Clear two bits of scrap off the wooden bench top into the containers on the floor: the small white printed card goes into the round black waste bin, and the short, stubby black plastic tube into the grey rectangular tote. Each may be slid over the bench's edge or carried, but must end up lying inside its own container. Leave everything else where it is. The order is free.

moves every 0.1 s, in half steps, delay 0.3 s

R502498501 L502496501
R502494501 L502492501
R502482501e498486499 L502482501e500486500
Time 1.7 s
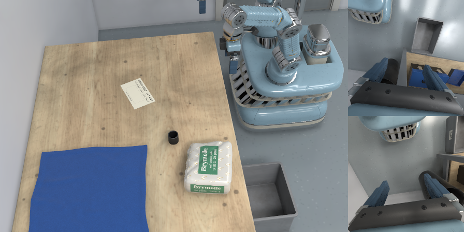C549 R517808681500600500508500400094e574780729 L542799571500600500507500400094e601780608

R500468503e500470500 L500470503e500470500
R500456503e500458500 L500454503e500458500
R502446501e498458496 L502444501e493456500
R502440501e496458495 L502440501e491456498
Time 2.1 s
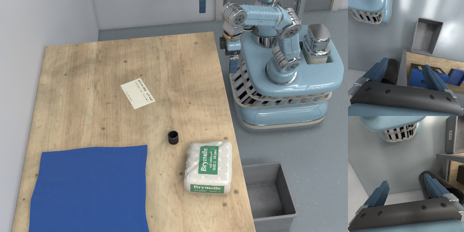C549 R517806681500600500507500400094e573780728 L542797571500600500507500400094e601779608

R502442501e496456495 L502442501e493456500
R502450501e498454499 L502448501e498454499
R502450501e498454499 L502450501e498454499
R500450503e498454499 L502450501e500454500
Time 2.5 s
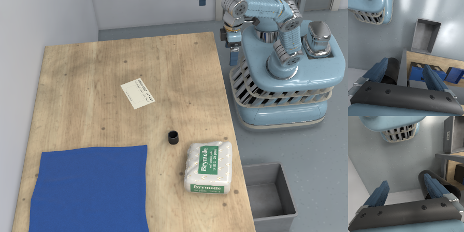C549 R517795681500600500507500400094e573771728 L542787571500600500507500400094e600771608

R502450501e498454499 L500448503e497454500
R502452501e500454500 L500450503e497454500
R502452501e500454500 L502452501e500454500
R502452501e500456500 L503452502e500454500
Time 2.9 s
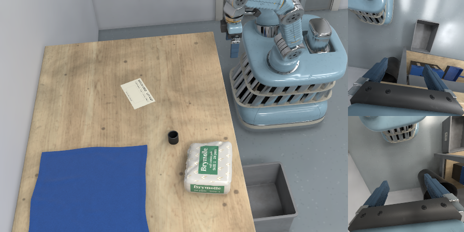C549 R517786681500600500507500400094e573762728 L542777571500600500507500400094e600761607

R503452502e500456500 L503452502e500454500
R502460504e502454504 L500458503e504454501
R500474503e502460507 L500472503e510460500
hold
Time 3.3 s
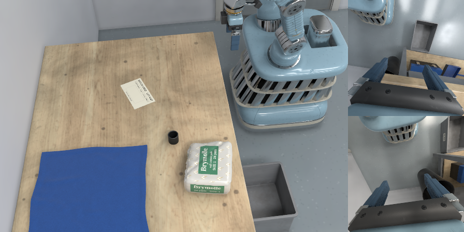C549 R517776681500600500507500400094e573752728 L542768571500600500507500400094e600752608

R502494501
hold
hold
hold
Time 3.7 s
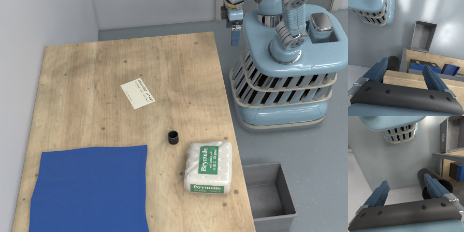C549 R517773681500600500507500400094e574745729 L542764571500600500507500400094e601744608

L495494496498508506500
L489494492494516511500
L482492487491524516500
L477490483487530518500
L474486481484532518500
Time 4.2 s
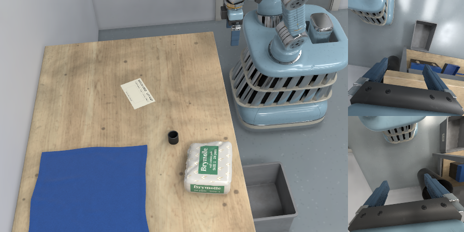C549 R517772681500600500507500400094e573745729 L541764571499600500505500400094e601744608

L473484480484532515500
L474480478480532513500
L472478477477532511500
L471476479476532509500
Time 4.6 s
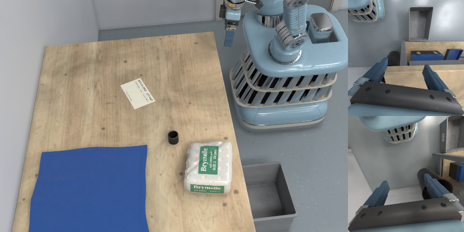C549 R517772681500600500507500400094e573745729 L537763568488599493487492401094e603744608

L468478476474532508500
L467478473474530505500
L467476473473530503500
L468476476473530503500
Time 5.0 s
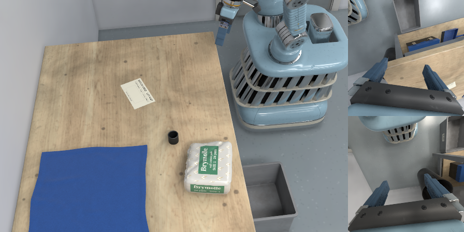C549 R517772681500600500507500400094e573745729 L531759563477596484466476409094e603744608

L468478476472528501500
L465480474470528500500
L463480473470528497500
L465482474470528497500
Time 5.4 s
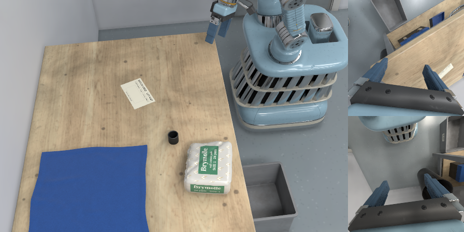C549 R517772681500600500507500400094e573745729 L524755557470591472449460424094e599745608

L463484475469526495500
L463484475469526495500
L460486473469524495500
L463488473469524495500
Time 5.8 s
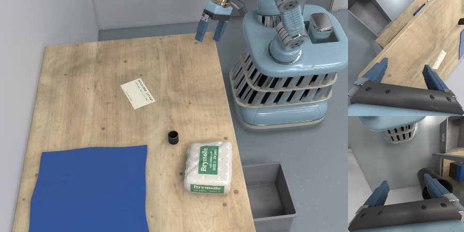C549 R517772681500600500507500400094e573745729 L516752552465585461435448445094e596746607

L460490473469524492500
L459490475467524491500
L459490475467524491500
L459492475467524491500
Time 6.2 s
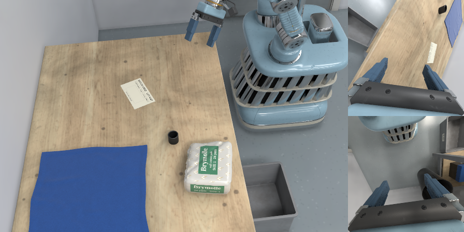C549 R517772681500600500507500400094e573745729 L509750546461577450425442469094e591748607

L459494475468524489500
L456496475468522489500
L456496475468522489500
L457498474468522489500
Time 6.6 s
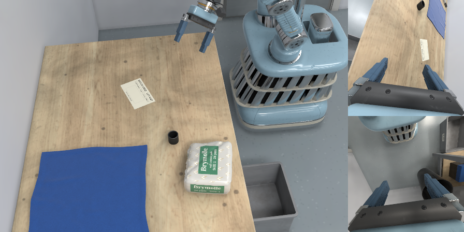C549 R517772681500600500507500400094e574745729 L500749540457568441417444495094e587750606

L457500474468522489500
L456502475468522489500
L453504476468524489500
L453508476468522489500
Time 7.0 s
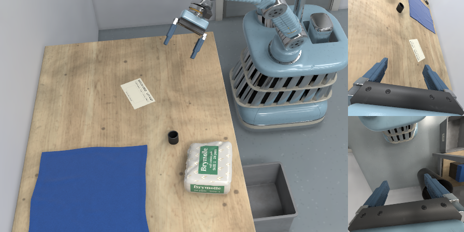C549 R517772681500600500507500400094e574745729 L491750535452559435414453520094e582753605

L455510474468522486500
L455514474468522486500
L453516476467522488500
L455522477468520489500
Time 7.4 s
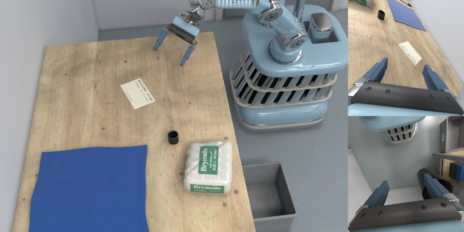C549 R517772681500600500507500400094e574745729 L481752529446549431416467542094e578756603

L457524478468518489500
L464520481474516491500
L473514485480512493500
L488506493
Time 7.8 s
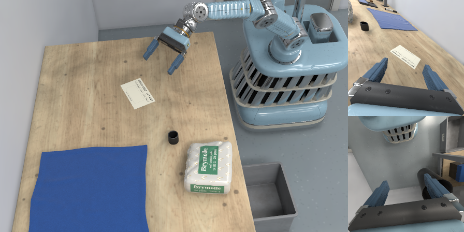C549 R517772681500600500507500400094e574745729 L471757523440538430422489561094e572762600

L497500500496502499500
hold
hold
hold
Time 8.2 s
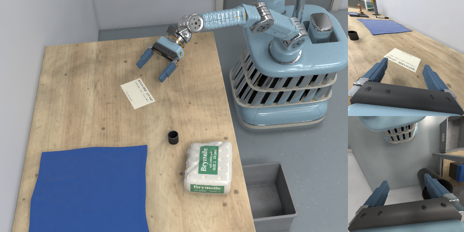C549 R517772681500600500507500400094e574745729 L466760520436533430426500567094e570764599

hold
L502494504
L502492504
L504490505
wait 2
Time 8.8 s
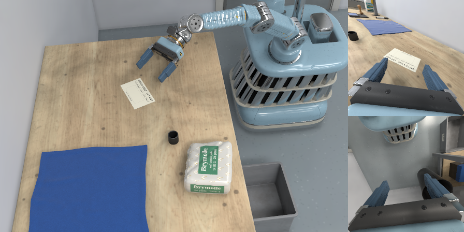C549 R517772681500600500507500400094e574745729 L466760521436532430426500567094e570764599

hold
L490508490
L481518479
L479526477
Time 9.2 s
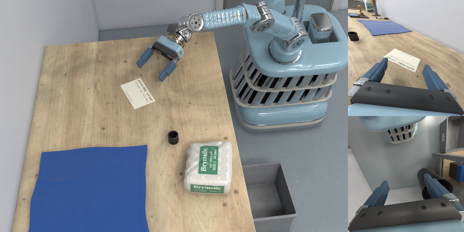C549 R517772681500600500507500400094e574745729 L466759521436532430426500567094e571764599

L487520483
L492518491
L492516494
L497510498
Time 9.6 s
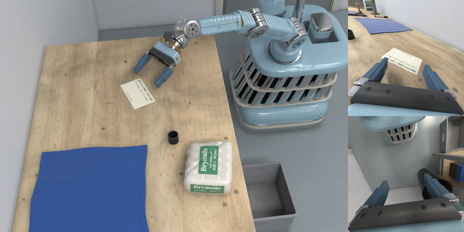C549 R517772681500600500507500400094e574745729 L462764517436533430426500567094e565770597

hold
hold
hold
hold
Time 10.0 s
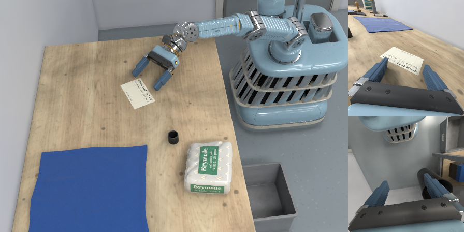C549 R517772681500600500507500400094e574745729 L461766516436533430426500567094e563773597

L499500492500500500500
L505500484501500498500
L519500481
L532500487500498500500
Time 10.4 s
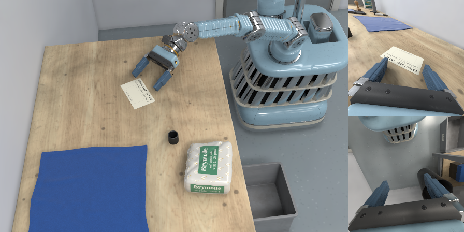C549 R517772681500600500507500400094e574745729 L462766516437534430426500567094e563774597

L546502489501496498500
L542502494504496498500
L547502490
L548502488505494496500
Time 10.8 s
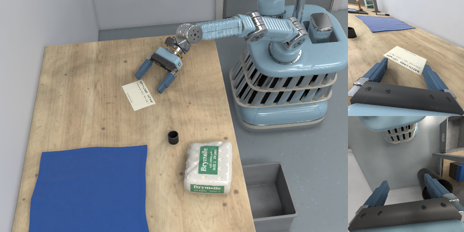C549 R517772681500600500507500400094e574745729 L466766513437534430426500567094e567770595

L545502486502494497500
L541502485
L528502489504496498500
hold
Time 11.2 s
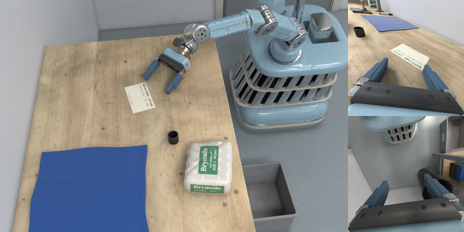C549 R517772681500600500507500400094e574745729 L473766511439536430425500566093e575764595

hold
hold
L496490499495500496500
L484480498491502496500
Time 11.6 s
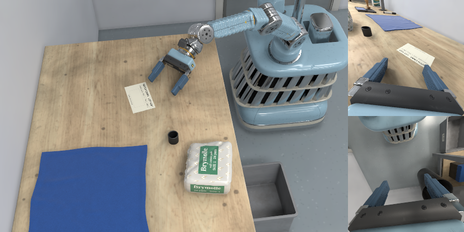C549 R517772681500600500507500400094e574745729 L476766510440537429424500565094e577763594

L469478502488504496500
L463480503490502497500
L463488503491502496500
L468498503492502497500e424580509
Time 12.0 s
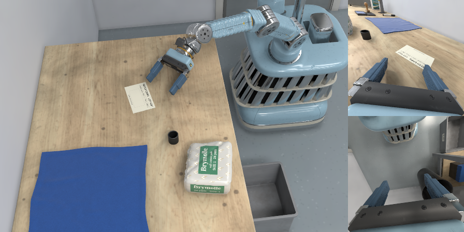C549 R517772681500600500507500400094e574745729 L473764509440535428425505566094e572767594

L480504503494502498500e461544506
L494506501e503502500
L502502501e515484496
L503500502e508492499
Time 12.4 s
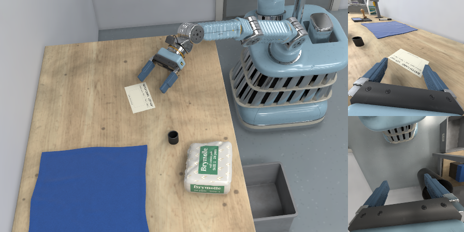C549 R517772681500600500507500400094e574745729 L467764509439534428426510567094e561777595

hold
hold
hold
L509498502
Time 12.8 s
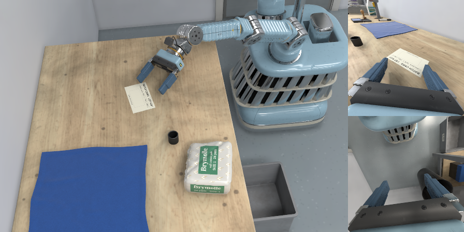C549 R517772681500600500507500400094e574745729 L466764509439533427426510567094e562776595

L518500503
L523500502501498498500
L523500499
L520500500
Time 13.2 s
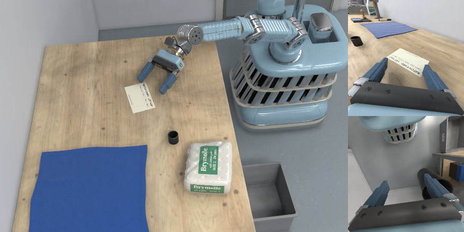C549 R517772681500600500507500400094e574745729 L468764509439532427426510566094e565773595

L520500500501500496500
L516500502
hold
hold
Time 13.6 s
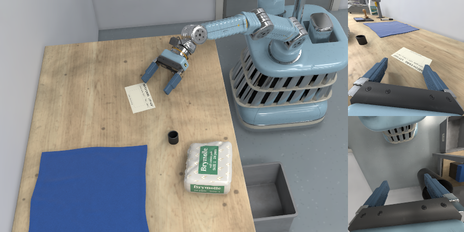C549 R517772681500600500507500400094e574745729 L471765509440533427425510566094e570768594

hold
L494492498503498502500
L487488498505496506500
L481490499505494506500
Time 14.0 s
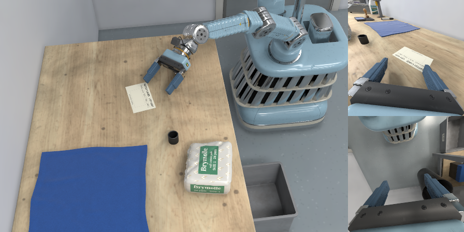C549 R517772681500600500507500400094e574745729 L472765509440534427426510566094e571767595

L486498499504496505500e436572505
L490508500502498504500e469538502
L500510500e510490497
L508502503e526468495
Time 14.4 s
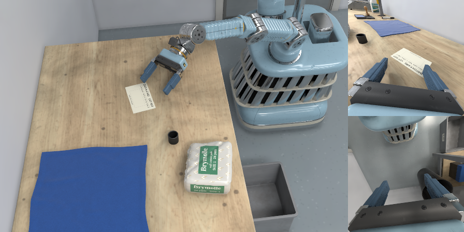C549 R517772681500600500507500400094e574745729 L469764508441535427423505564094e561778595

L510502503501500498500e524476495
L509502504e516484495
L512502504
L512502504
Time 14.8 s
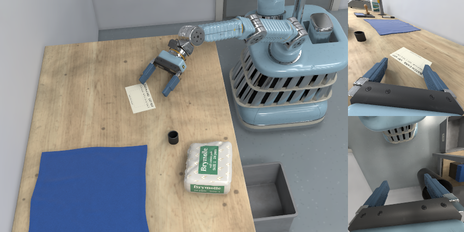C549 R517772681500600500507500400094e574745729 L469765508441534427423503564094e565774594

L512502504
L510502503502500497500
L510502503
L510502503
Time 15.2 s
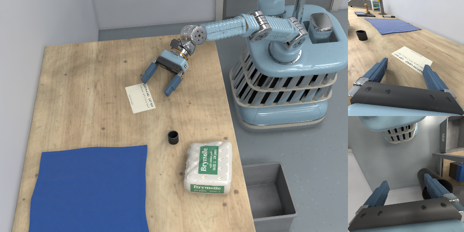C549 R517772681500600500507500400094e573745729 L471765508441534427423503564094e568771594

L512500504
L513500502501500496500
L512500504
hold
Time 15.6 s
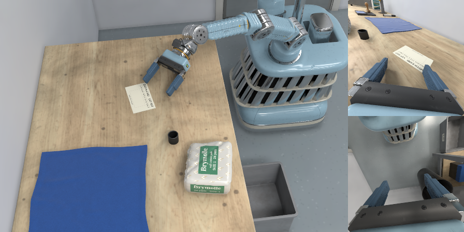C549 R517772681500600500507500400094e573745729 L472766509441535427423502564094e570769594

L506500502
hold
hold
L494492498
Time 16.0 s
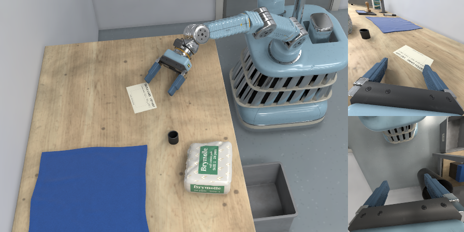C549 R517772681500600500507500400094e574745729 L473766509441536428423503564094e572767594

L485486497497500498500
L478488496
L481496499496500499500
L488506499
L497506500
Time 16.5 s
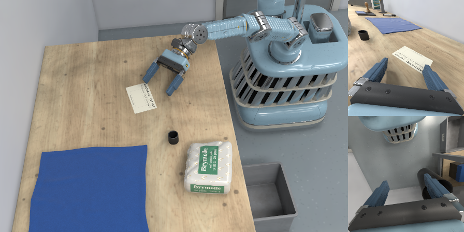C549 R517772681500600500507500400094e574745729 L471765508442536427423504564094e568771594

L503506502
hold
hold
L503506502
